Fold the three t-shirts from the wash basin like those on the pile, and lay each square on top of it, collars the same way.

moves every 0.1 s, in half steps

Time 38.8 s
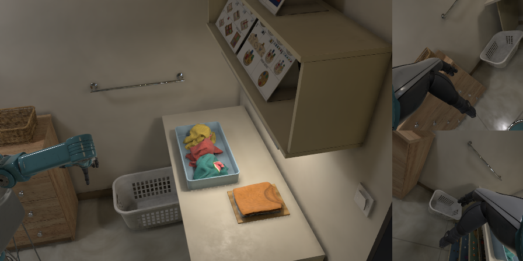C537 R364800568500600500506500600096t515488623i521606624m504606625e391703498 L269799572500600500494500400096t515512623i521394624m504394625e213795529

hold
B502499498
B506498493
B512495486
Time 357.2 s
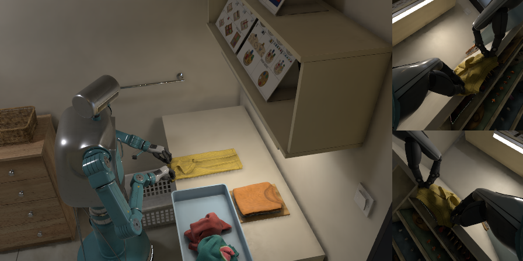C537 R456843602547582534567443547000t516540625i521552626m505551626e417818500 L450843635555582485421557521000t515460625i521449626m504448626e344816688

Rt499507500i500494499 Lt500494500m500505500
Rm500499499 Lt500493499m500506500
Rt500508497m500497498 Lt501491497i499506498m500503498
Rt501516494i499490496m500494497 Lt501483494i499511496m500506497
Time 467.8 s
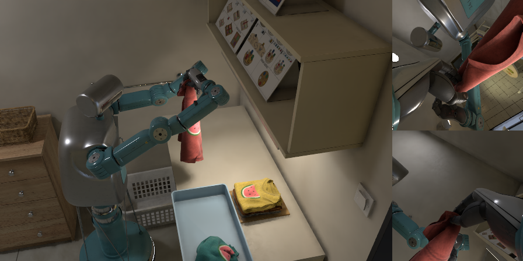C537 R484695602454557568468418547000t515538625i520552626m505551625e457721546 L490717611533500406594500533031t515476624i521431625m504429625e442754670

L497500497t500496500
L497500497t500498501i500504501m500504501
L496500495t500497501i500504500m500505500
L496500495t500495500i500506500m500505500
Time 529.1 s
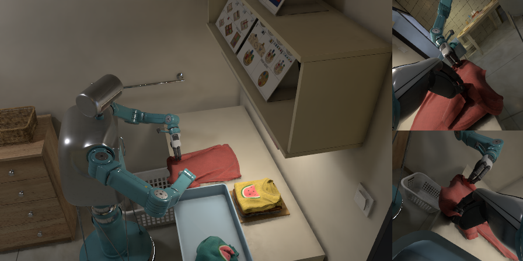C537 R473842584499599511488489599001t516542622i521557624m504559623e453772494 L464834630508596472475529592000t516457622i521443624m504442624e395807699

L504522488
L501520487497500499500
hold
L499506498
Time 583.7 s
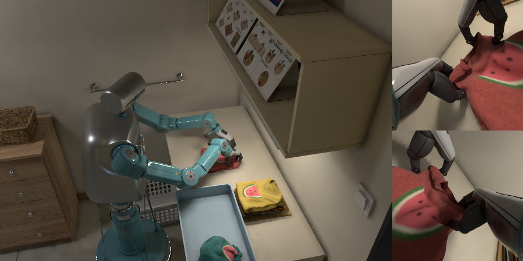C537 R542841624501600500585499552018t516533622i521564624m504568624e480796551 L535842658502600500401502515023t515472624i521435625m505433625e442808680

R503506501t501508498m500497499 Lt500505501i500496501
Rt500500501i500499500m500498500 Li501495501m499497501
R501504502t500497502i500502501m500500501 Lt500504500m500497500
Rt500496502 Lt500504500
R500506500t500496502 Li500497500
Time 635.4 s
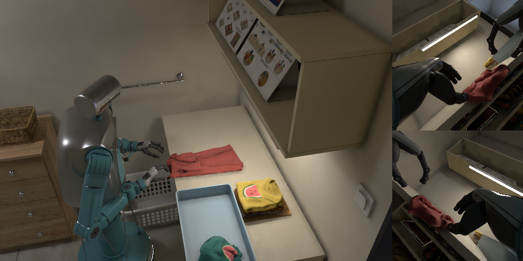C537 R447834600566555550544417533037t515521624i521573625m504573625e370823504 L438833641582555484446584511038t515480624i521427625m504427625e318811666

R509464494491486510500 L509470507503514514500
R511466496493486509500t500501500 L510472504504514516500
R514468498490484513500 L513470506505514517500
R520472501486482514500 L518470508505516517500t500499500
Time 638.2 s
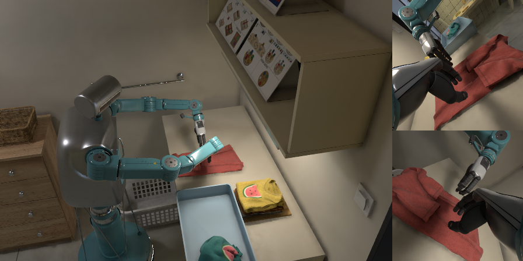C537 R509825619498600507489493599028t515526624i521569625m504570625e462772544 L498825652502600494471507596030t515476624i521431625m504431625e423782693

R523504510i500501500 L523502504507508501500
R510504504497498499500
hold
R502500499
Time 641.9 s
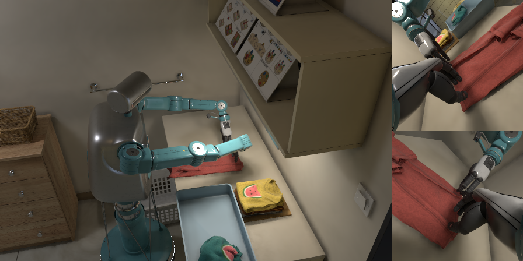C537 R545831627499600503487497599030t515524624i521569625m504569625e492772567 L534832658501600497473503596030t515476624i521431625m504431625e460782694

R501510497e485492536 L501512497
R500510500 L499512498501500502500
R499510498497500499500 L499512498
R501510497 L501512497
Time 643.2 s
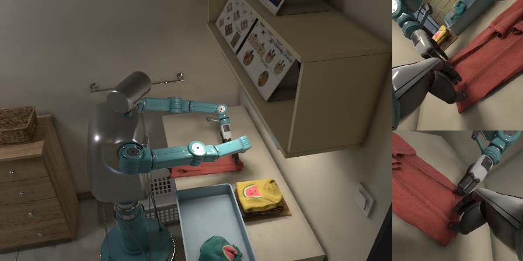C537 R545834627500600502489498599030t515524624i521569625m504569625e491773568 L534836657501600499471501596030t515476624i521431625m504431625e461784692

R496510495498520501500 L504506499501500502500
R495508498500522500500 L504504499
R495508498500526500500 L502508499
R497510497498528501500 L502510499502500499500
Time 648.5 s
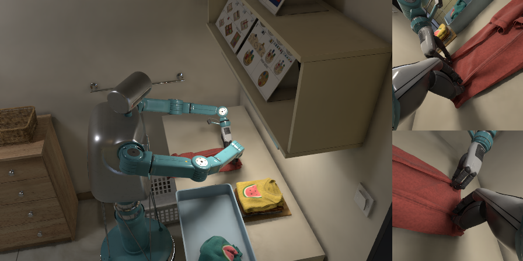C537 R544840625501600504521496598000t516543622i521557625m504555624e495778548 L535840656501600496471505595002t516460623i521443625m504443625e461785690

R500486500520496496500 L505484496483500494500
R499488503520496496500 L504484494480500493500
R497490503522494495500 L503488492478500494500
R496492506524494495500 L504492490478500494500
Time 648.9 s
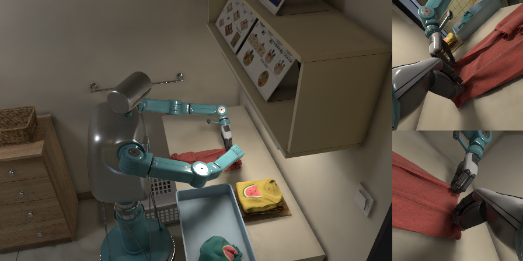C537 R544837627504598519517480597000t516543622i521557625m504555624e495781542 L536837654506598481471520594001t516460623i521443625m504443625e460787691

R498494505525496497500 L507494484477500492500
R499498507525496497500 L506498483477500492500
R499502509525496497500 L506504483477500492500
R498508512523494497500 L506508483476500494500
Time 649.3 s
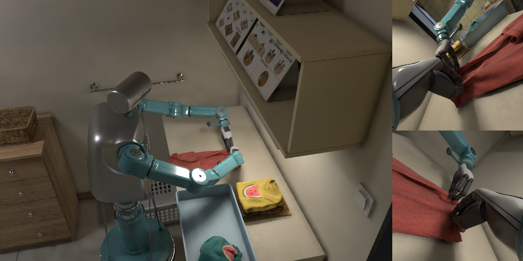C537 R543837628505594534514466593000t516543622i521557625m504555624e492788539 L537837651511594467473534590001t516459623i521443625m504443625e460790688

R498510512523494497500 L506510483476500494500
R497510510521496498500 L505508485480500493500
hold
R499502503504500499500 L501502497
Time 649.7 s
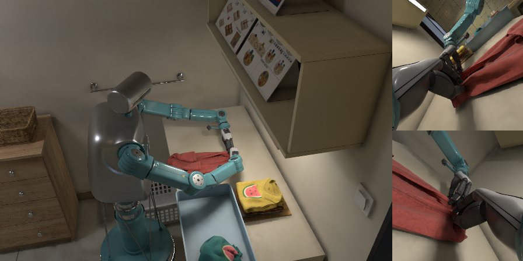C537 R543838631505588546510453588000t516543622i521557625m504555624e489794541 L538838647514588455474547584001t516459623i521443625m504443625e461791684

hold
hold
hold
R500500500498500501500 L500498504503500501500
R500500500496500501500 L499498507507500501500
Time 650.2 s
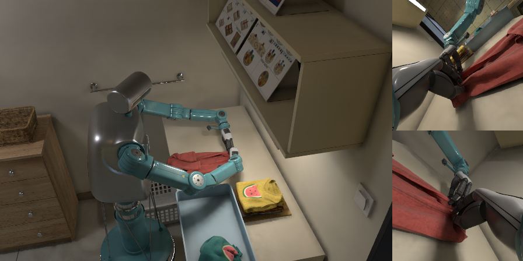C537 R543838631506588546510453588000t516543622i521557625m504555624e489794541 L538838647514588455474547585001t516459623i521443625m504443625e461791684

R500500500496500500500 L497498510510500503500
R500500500496500500500 L498500512510500504500
R500500500496500501500 L498502512508500503500
R500500500496500501500 L500502511508500503500
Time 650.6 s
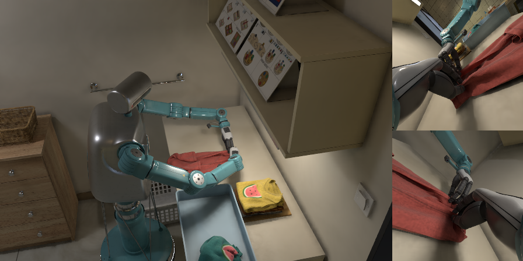C537 R543838631505590544511456589000t516543622i521557625m504555624e489793541 L538838650512591461473540587001t516459623i521443625m504443624e461790686

R501500502494500500500 L500502511510500503500
L499500509510500503500
Rt500503499i500495498m501500500 Lt500494498i500506498m500502499
R501498502498500501500t499495501i500500499m500504501 L500500504t500502500i500500499m500498500
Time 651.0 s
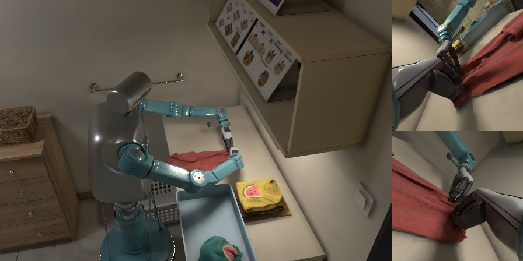C537 R543838631505591541511459590000t516543622i521557625m504555624e490792541 L538838652510594467472534590001t516460623i521443625m504443624e461790687

R501494502t499486503i500508501m500510502 L501496502t499511502i500492501m500492501
R499490503t499489503i500505501m500506502 L500492500t499508502i500496501m500496501
R498486501t500488502i500509501m500507501 L499486498t499512501i500491501m500492501
R500482500t500496500i500502500m500502500 L497482499t500504500i500498500m500498500e495492515
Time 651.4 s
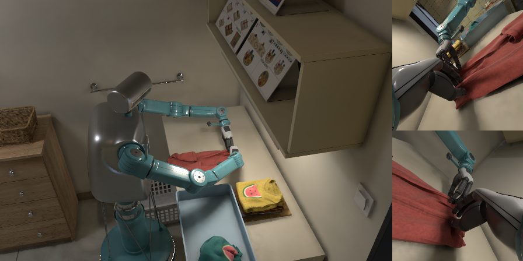C537 R543836631505591540511460591017t515531625i521563625m504563626e491791541 L538837652510594467472534590016t515469625i521437626m504437626e460789688

R502480499t500495500i500504500m500504500 L498478501t500505500i500495500m500495500
R499482498 L498478501
R497488499 Li500498500
Ri500501500 L500496500
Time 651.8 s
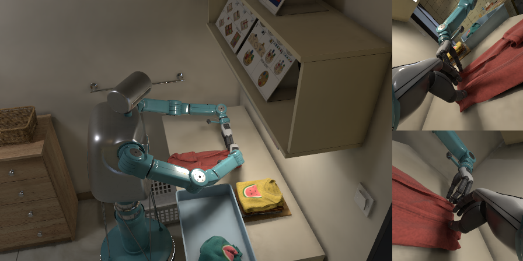C537 R543833631505591540511460591024t515527625i521566625m504567626e491789540 L537833652510594467472534590025t515473625i521433626m504433626e459788690

hold
hold
hold
R505496496494510502500t500499500i500502500m500502500 L501496502505486502500t500501500i500499500m500499500
R505494491486520503500t500498500 L500494504509472505500t500502500i500498500
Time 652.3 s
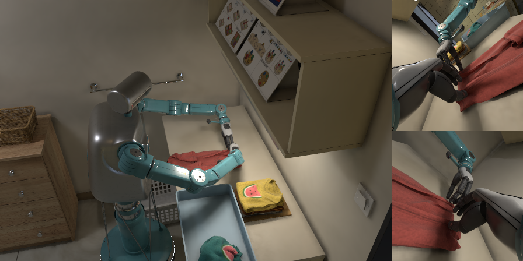C537 R543833631505592539514461591026t515526625i521567625m504567626e492788539 L538833652511594469469533589026t515474625i521433626m504432626e458789692

R504492490484526504500t500497500i500503500m500503500e517456474 L496492506511464506500t500503500i500497500m500498500
R503494490485526506500 L498492505511464506500t500502500i500499500
R504494490485526506500t500498500i500502500m500502500 L500492504509466507500t500503500i500498500m500498500
R504494490484526504500t500498500i500502500m500502500 L500492504509466507500
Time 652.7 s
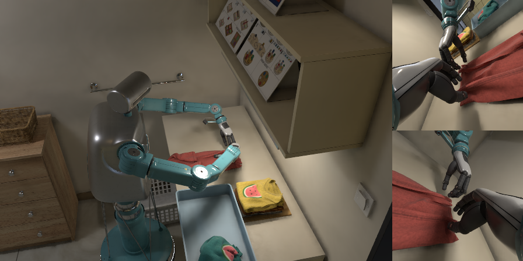C537 R544831628508596527532472591032t515524625i521570625m504570626e495779535 L537831654512597479446524581031t515476625i521430626m504430626e452789700

R504492490483526505500t500498500i500502500m500502500 L500492504509464507500t501503500i500497500m500497500
R503494492485528506500 L501494502509464505500t501501500i500498500m500498500
R503496497490528506500t500498500i500501500m500501500 L503498501507466506500t500502500i500498500m500498500
R503500497492528507500i500501500m500501500 L503500501505468507500
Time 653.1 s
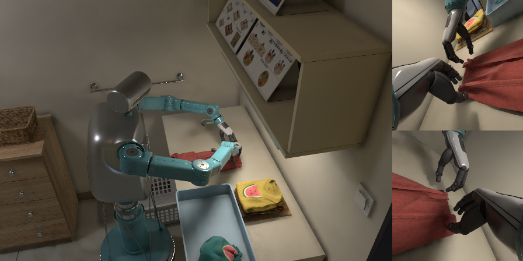C537 R545830626509598515549483585035t515522625i521572625m504572626e497772535 L537830655512599489426516566036t515478625i521428626m504428626e449788704

R503502497494528507500i500501500e504488511 L503502501503468507500
R504502499494530507500t500499500i500501500m500501500 L503504501503466507500t500501500i500499500m500499500
R504502499494530507500i500501500 L503504501503466507500
R504502499496530506500t501498500i500501500m500501500 L502504499503468507500t500501500i500499500m500499500
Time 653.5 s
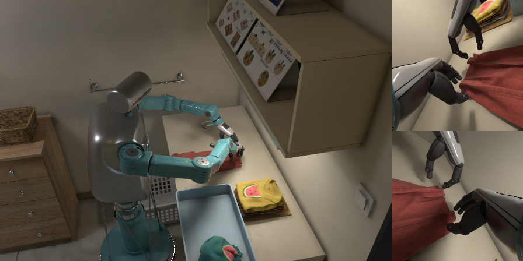C537 R546831625506599510565488575037t515521624i521573625m504573626e498770538 L538831655509599493414511549038t515479625i521427626m504427626e450787704

R504502499495528504500 L502504499503468507500
R503504497493528505500i500501500m500501500 L504504500503466507500t500502500i500499500m500499500e511496489
R504504499494528507500t500499500 L504504500503466507500t500501500
R504504499494530507500i500501500m500502500 L503504501503468507500t500501500i500499500m500499500
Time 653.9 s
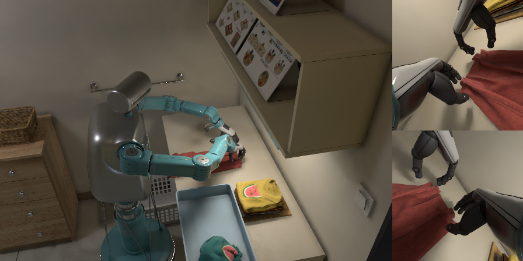C537 R546831625503600505581495558040t515519624i521574625m504574626e497770542 L539832655504600497403505524040t515481625i521426626m504426626e452787702

R503508497494530507500 L503508501503468507500t500501500
R504510499493526505500 L503510501505470507500
R503516501497516503500 L503516501504480505500
R503524501 L502522499
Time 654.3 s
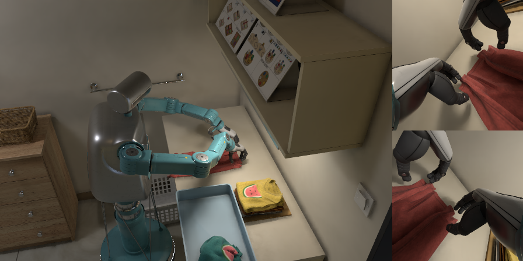C537 R547834624500600501590500543041t515519625i521575625m504576626e497771547 L539834656500600500400500505041t515481625i521425626m504425626e454788698

R502530499 L502530499
R502530499 L501530497
R500520500 L499518498
R500508500 L500506500
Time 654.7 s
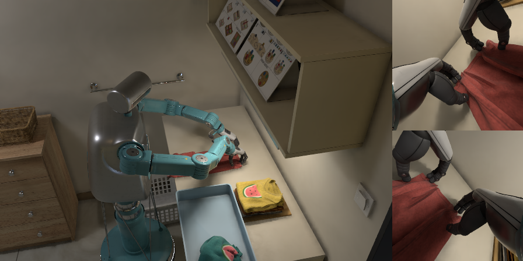C537 R547839624500600501590500543041t515519625i521575625m504576626e496774548 L539839656500600501400500504041t515482625i521425626m504425626e454791697

hold
hold
hold
R494500500 L496502495498496501500
R488500503e503492501 L494506491497494499500
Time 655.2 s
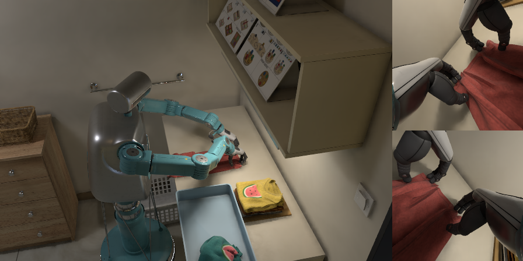C537 R546839624500600501590500543041t515519625i521575625m504576626e496774547 L539839655500600500400500503041t515482625i521425626m504425626e453791697

R490502502497500499500 L494504491
hold
L500500500
R500500500
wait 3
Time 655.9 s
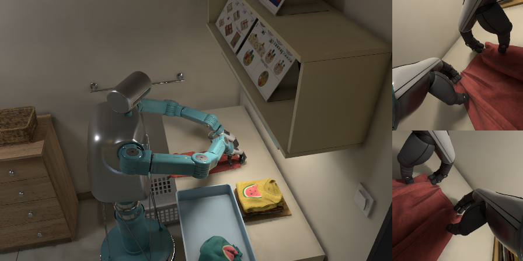C537 R546839624500600500590500543041t515519625i521575625m504576626e496773548 L538840654500600499400500502041t515482625i521425626m504425626e453792696

R498500501
hold
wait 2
L500502500
R500504500 L500504500
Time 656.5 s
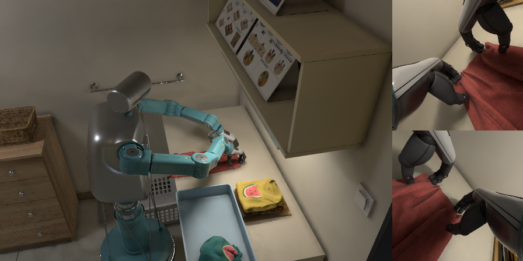C537 R545839624500600500590500543041t515519625i521575625m504576626e496773548 L538840654500600499400500502041t515482625i521425626m504425626e453792696

R500506500 L500506500
R500506500 L500506500
R500506500 L500506500
R500506500 L500508500
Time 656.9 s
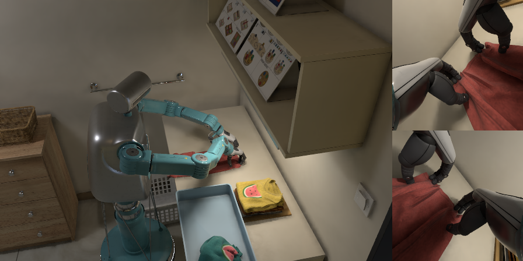C537 R545841624500600500590500543041t515519625i521575625m504576626e496774548 L538841654500600499400500502041t515482625i521425626m504425626e453792696

R500506500t500503500i500498500m500498500 Lt501496499i500503499m500502499
R500506500t500510498i499494499m500496499 Lt501490499i500507499m500504499
R500506500t501516497i499490498m500494498 Lt501484497i499510498m500505499
R500506500t501516496i499489498m500494498 L498506501t501484497i499511498m500505499
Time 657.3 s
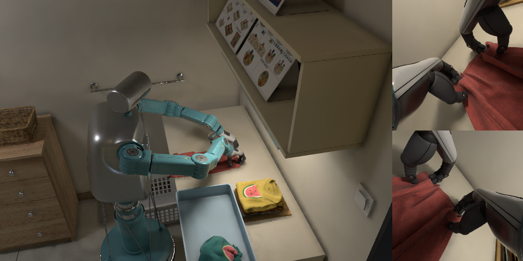C537 R545841624501600500590500543034t515524624i521572625m504573625e496775548 L538841654501600499400501502033t515476624i521429625m504428625e453792696

R500506500t501508498i500494499 Lt501491498i500507499m500504499
Rt500501500i500498500m500498500 L498506501t500499500i500503500m500503500
Rt499497502i500501501m500500501 Lt500503501i500500501
R500506500t499496502 Lt499504502i500499501
Rt499496502i500502501 L498508501t499504502m500500501
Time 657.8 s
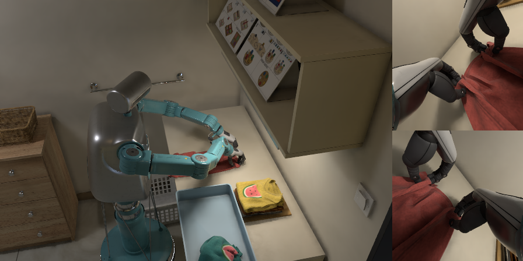C537 R545842625501600500590499543020t515531623i520565624m504568624e496775548 L538841654501600499400501502020t515469623i521436624m504433624e453792696

Ri501501501m500499501 Lm500501501
Lm500500501
Rt500496501i501502501m500500501 Lt500503500i500497500m500499500
Rt500494501i500504501m500502501 Lt500505500i500495501m500498500
Rm500502500 Lt500505500m500497500
Rt500494501i500505501m500502500 Lt500505501i501495502m500497501
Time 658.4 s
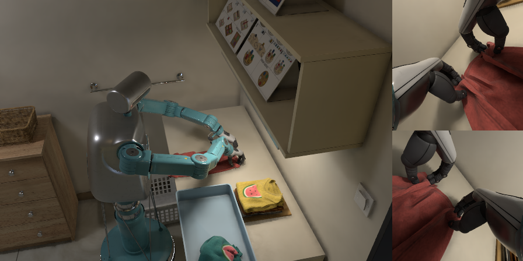C537 R545841625501600500590499543023t515529624i521566625m504568625e496775548 L538841654501600499400501502024t515472624i521434624m504433625e453792696

Rt500494501 L501508502t500504501i501495501
Ri500505500
Rt500495500m500501500 Lt500503500i500496500m500498501
R501506497t500502500i500499500m500499500 Lt500498499i500499500m500499500
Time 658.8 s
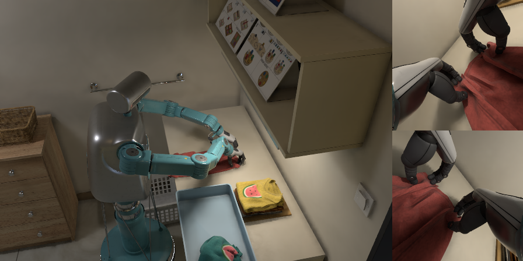C537 R545841625501600500590499543029t515525624i521569625m504569625e496775548 L538841654501600499400501502030t515476624i521431625m504432625e453792696

Rt501509498i500494499m500497499 Lt501491499i500505500m500501500
Rt501516496i500490498m500495498 Lt501485497i500509498m500503499
Rt501517495i500489497m500495498 L498506501t501483496i499511498m500505499
R500506500i500492498 L498506501t501487496i499509497m500505499
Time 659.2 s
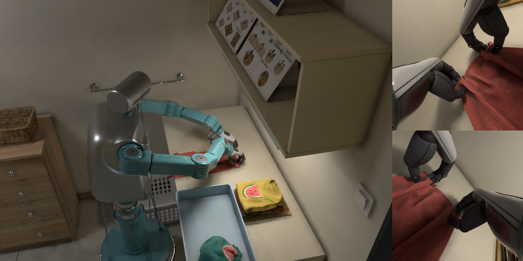C537 R545842624501600500590500543011t516537621i521561623m504565623e496775548 L538841654501600499400501502013t516464622i521438624m504434624e453792696

Rt501507498m500498500 L498506501i500506498
Ri500496499m500498500 Lt501494499i500505499m500503500
R500506500m500498500 L498508501i500505499
Rt500504499i500496499m500498500 Lt500494498
Ri499495499m500498500 Lt500494498i500505499m500503500
R499508498 Lt500497499i500504499m500502500
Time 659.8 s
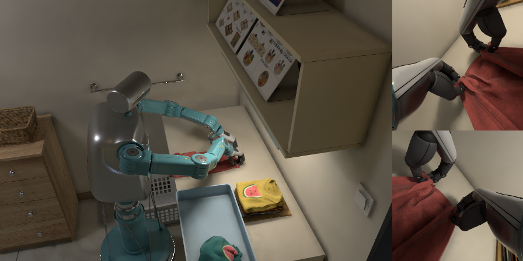C537 R545842625501600500590499543003t516541621i520558623m504561623e496775548 L538842654501600499400501502006t516461622i521441624m504439624e453792696

Rt500502500i500497500 Lt500500501i500502500m500501500
Rt501505499i500495499m500498500 Lt500495499i500505499m500502500
Rt501506498 Lt501491497i500507498m500503499
Rt501507498i500494499m500498500 Lt501490496i500508497m500504499
Rm500498500
R499508498t501507498i500493498m500498500 Li499508498
Rt501508498m500497500
hold
R500506500i499492497 Lm500503500
Rt501509497m500498499 Lt501490496i500508497
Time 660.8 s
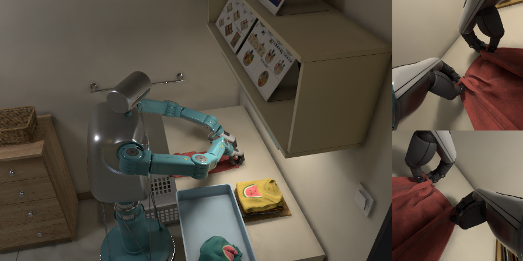C537 R546842625501600500590499543000t516542622i521557624m504557624e496775548 L538841654501600499400501502004t516460622i521442624m504441624e453792696

R500508500m500498499
Lt501489497m500503499
hold
Li499508497
Li499509497m500503499
L501508502m500504499
Lt501489496
hold
R499504498 L499506503t501488496i500510497
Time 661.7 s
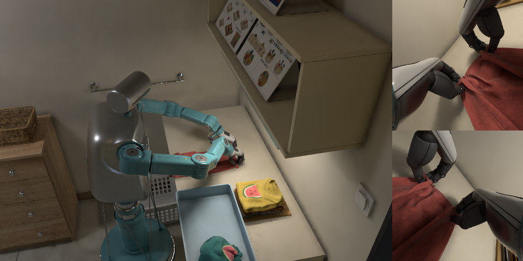C537 R546842625501600500590499543000t516543622i521557624m504557623e496775548 L538841654501600499400501502003t516460623i521442625m504442624e453792696

R497492497502500499500 L496496501502500499500
R494478496503498497500 L494482502501502497500
R494466496502496495500i500491497 L494470502500504496500t500487495
R495460498502496495500 L494462502500504494500m500504499
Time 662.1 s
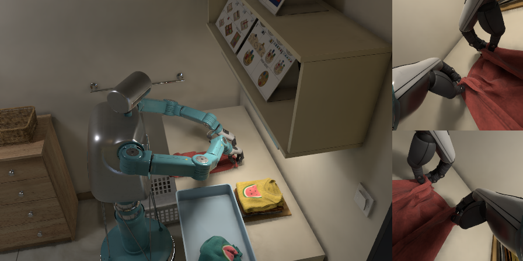C537 R544837624504600502589496545000t516543622i521557624m504557623e497773545 L537837654503600500400503504003t516460623i522442625m504442624e452792698

R493462499503498497500 L492464501500502494500i499511496
R490464497503498497500t501509496 L488466498500500494500
R486464497504500494500i499491497 L486466497500500496500
R485466495504500494500 L486466497500500496500
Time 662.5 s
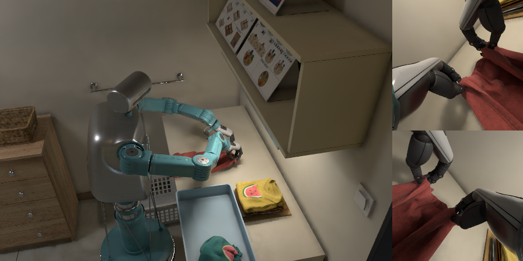C537 R542829624507600504589492545000t516543622i521557624m504557623e497770541 L535830654507600500400507504003t516460623i521442625m504443625e450790701

R485468495502500495500m500498500 L488466496500500494500m501504498
R488466496502500495500e505478485 L488468496500500494500
R485466500502500495500 L486470497500500494500
R482468499502500495500t501510496 L484470498500500496500
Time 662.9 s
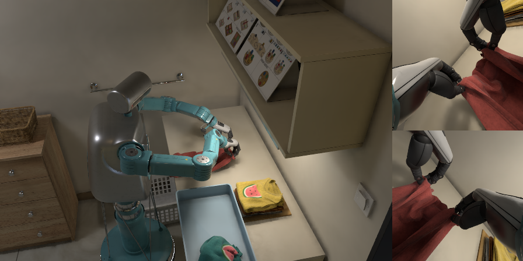C537 R539822623511599506588487545000t516542622i521557624m504556624e498767537 L532823654512599500401512504002t516460623i521442625m504443624e449789704

R477470496502500495500 L480470497500500494500
R474472493502500495500 L474470495500500494500
R473474492502500495500 L472474494500500494500
R471474492504500494500 L472474494500500494500e488490518
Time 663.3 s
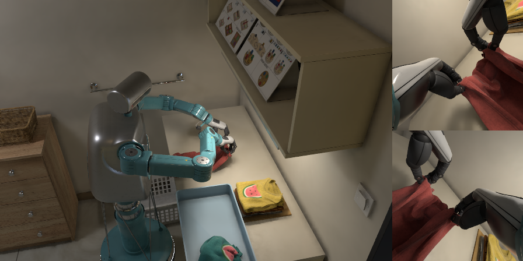C537 R534816622516598508588482545000t516542622i521557624m504556624e498765534 L527817653517599499402517504002t516460623i521442625m504443624e447788707

R472476494504500494500 L471474492500500494500
R470476495504500494500 L471472492501500491500
R470476495501500493500 L471474492499502492500
R469474493501500493500 L473474496500502494500
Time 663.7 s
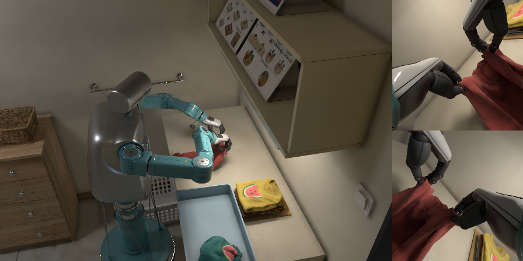C537 R528810621521597511587477544000t516542622i521557624m504556624e498764531 L521811651523597499403523504002t516460623i521442625m504443624e444787710

R469474493504500494500 L473472496500500494500
R473476492504500494500e500488489 L474474493500500494500
R483486494 L483484496500500496500
R495494498
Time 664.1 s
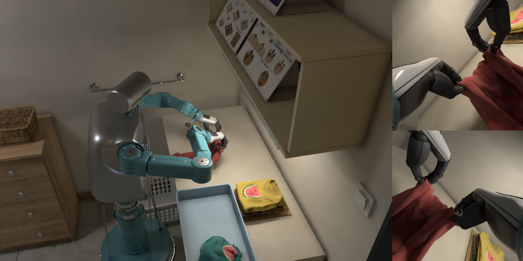C537 R523806619524596513586473544000t516542622i521557624m504556624e498762529 L517807650527596499404527504002t516460623i521442625m504443624e442786712

R500500500 L500498500
hold
hold
hold
B499500500
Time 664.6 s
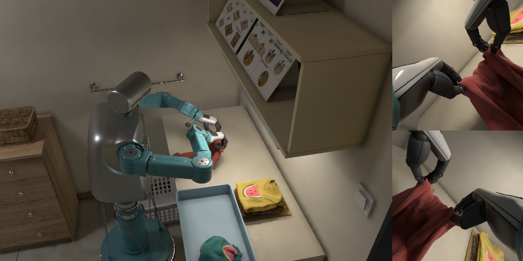C537 R523806619524596512586473544000t516542622i521557624m504556624e498761529 L517806650527596499404527504002t516460623i521442625m504443624e442786712

B491500500
B477499500
B462499500
B453499500
